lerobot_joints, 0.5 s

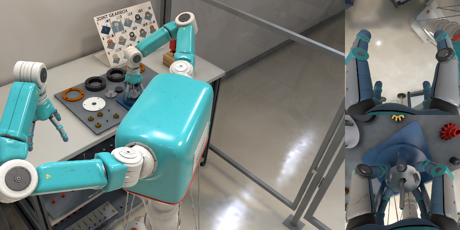R joints 89 99 -101 134 -88 67 63, 315 -380 924, 0 0 -100, -98 21 0, 57, tips 0 -35 122, 36 0 123, 0 35 122, -34 0 122. L joints 98 76 -46 115 -54 115 -16, 321 269 1206, 0 0 -100, 0 -100 0, 126, tips 0 73 123, 73 0 123, 0 -73 123, -73 0 123. Torso joints 431. Base. Camera -266 888 1947, 21 -74 -64, -94 -33 6
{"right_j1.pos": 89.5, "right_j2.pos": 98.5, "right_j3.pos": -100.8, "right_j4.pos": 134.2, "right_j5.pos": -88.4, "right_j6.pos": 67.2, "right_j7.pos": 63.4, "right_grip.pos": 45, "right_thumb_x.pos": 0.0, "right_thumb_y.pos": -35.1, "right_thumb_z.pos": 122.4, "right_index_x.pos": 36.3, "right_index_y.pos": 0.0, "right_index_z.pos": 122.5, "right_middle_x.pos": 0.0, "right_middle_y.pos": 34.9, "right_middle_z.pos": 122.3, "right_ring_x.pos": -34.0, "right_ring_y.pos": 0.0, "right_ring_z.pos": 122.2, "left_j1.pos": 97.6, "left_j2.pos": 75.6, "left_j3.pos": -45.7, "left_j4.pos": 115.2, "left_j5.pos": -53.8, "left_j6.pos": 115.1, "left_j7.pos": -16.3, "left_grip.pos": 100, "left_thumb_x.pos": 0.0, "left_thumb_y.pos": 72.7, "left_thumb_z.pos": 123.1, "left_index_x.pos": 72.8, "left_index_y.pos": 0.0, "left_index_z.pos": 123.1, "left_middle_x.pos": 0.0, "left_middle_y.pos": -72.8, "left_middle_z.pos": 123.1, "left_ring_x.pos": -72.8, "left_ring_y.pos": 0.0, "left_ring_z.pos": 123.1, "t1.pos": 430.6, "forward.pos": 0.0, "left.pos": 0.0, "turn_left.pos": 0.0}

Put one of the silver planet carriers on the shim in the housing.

{"right_j1.pos": 88.0, "right_j2.pos": 97.6, "right_j3.pos": -101.4, "right_j4.pos": 134.1, "right_j5.pos": -90.2, "right_j6.pos": 65.7, "right_j7.pos": 64.3, "right_grip.pos": 33, "right_thumb_x.pos": 0.0, "right_thumb_y.pos": -23.7, "right_thumb_z.pos": 119.4, "right_index_x.pos": 19.7, "right_index_y.pos": 0.0, "right_index_z.pos": 118.5, "right_middle_x.pos": 1.0, "right_middle_y.pos": 19.0, "right_middle_z.pos": 118.3, "right_ring_x.pos": -18.7, "right_ring_y.pos": 0.0, "right_ring_z.pos": 118.2, "left_j1.pos": 97.6, "left_j2.pos": 75.6, "left_j3.pos": -45.7, "left_j4.pos": 115.2, "left_j5.pos": -53.7, "left_j6.pos": 115.1, "left_j7.pos": -16.3, "left_grip.pos": 100, "left_thumb_x.pos": 0.0, "left_thumb_y.pos": 72.7, "left_thumb_z.pos": 123.1, "left_index_x.pos": 72.8, "left_index_y.pos": 0.0, "left_index_z.pos": 123.1, "left_middle_x.pos": 0.0, "left_middle_y.pos": -72.8, "left_middle_z.pos": 123.1, "left_ring_x.pos": -72.8, "left_ring_y.pos": 0.0, "left_ring_z.pos": 123.1, "t1.pos": 430.6, "forward.pos": 0.0, "left.pos": 0.0, "turn_left.pos": 0.0}
